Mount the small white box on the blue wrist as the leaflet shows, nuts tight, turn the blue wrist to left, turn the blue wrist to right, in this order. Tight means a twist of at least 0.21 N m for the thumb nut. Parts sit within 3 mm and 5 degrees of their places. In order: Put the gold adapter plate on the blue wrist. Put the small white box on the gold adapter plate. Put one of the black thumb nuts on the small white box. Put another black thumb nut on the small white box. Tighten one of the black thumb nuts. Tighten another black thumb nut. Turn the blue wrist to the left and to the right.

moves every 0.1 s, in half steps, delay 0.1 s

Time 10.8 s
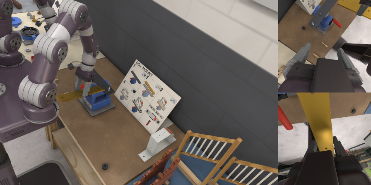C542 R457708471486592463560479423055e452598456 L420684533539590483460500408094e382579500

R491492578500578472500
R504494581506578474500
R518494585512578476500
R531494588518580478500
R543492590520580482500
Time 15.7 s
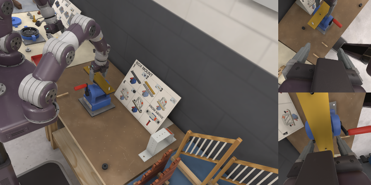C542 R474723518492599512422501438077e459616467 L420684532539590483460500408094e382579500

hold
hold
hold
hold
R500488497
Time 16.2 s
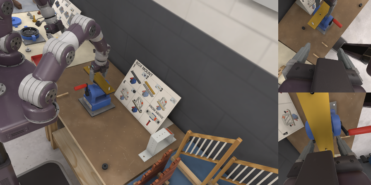C542 R474723518492599512422501438077e459616467 L420684533539590483460500408094e382579500

R501478496
R509468486501496498500
R518462476501488498507
R536464460501480496500
R555472442501472493500
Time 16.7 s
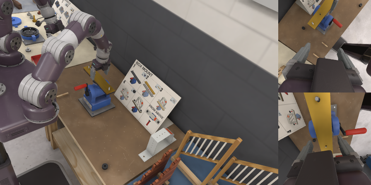C542 R479715514493599512427504431084e461609462 L420684533539590483460500408094e382579500

R571486426500464490500
R581500417502460488500
R591506414502458488500
R593508416500456487500
R591510417500456487500
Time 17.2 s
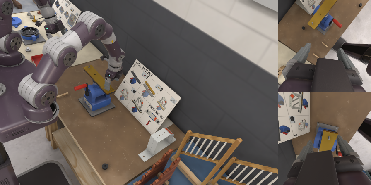C542 R502714493499599513459511410084e473605451 L420684532539590483460500408094e382579500

R593512418499458489500
R596514421497458487500
R598514422499458486500
R598514422499458486500
R598516422496458486500
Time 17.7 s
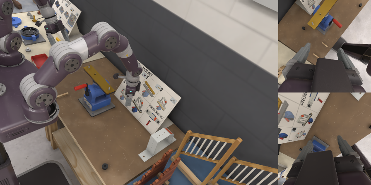C542 R528718472505599514500514401084e487610439 L420684532539590483460500408094e382579500

R598516425496458486500
R599514426496456486500
R598516425496456486500
R596518424496458486500
R592520428496460486500
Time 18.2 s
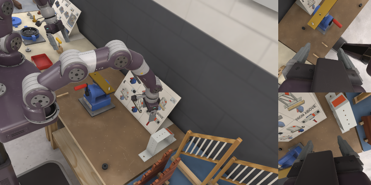C542 R556722452510599513541508409084e500621427 L420684532539590483460500408094e382579500

R586524433496462486500
R570526446495468488500
R553524464495476491500
R531520481498486493500
R515514491
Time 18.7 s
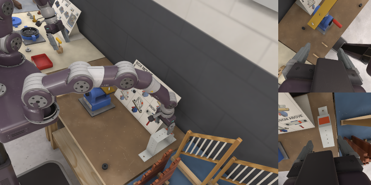C542 R573729440515598513564501423084e507635419 L421684532539591483460500408094e382579500

R504506498
R498502499
hold
hold
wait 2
R496498502
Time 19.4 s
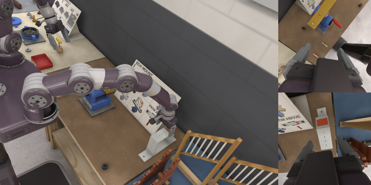C542 R574730439516598513564500423084e508637419 L420684532539591483460500408094e382579500

hold
R496496502
hold
hold
hold
R500512503
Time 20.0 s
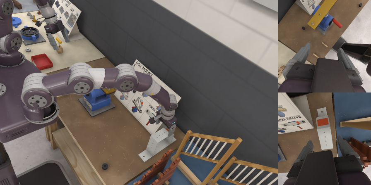C542 R573730440516598513564500423084e508636420 L420684532539591483460500408094e382579500

R502528504
R506544505
R509556508500500497500
R506554508
R503540505
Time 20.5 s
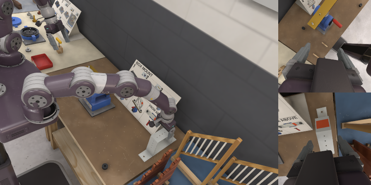C542 R575741442516598513564500423084e509650421 L421684532539591483460500408094e382579500

R502522501
R500510500
hold
R497500500
R497498500500500500460
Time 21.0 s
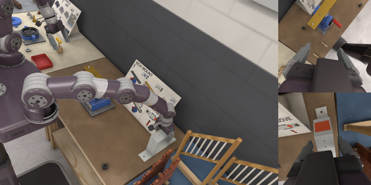C542 R576746442516598513564500423084e509655421 L420684532539590483460500408094e382579500

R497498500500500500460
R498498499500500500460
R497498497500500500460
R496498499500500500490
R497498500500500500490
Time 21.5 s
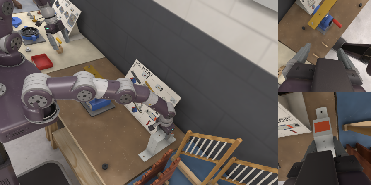C542 R576746442516598514564500423055e509655421 L421684532539591483460500408094e382579500

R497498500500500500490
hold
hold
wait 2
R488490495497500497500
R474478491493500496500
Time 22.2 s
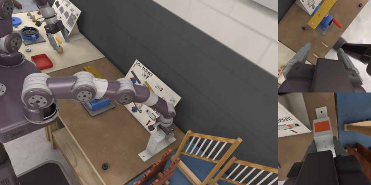C542 R576746442517598513564499423056e509653421 L421684532539591483460500408094e382579500

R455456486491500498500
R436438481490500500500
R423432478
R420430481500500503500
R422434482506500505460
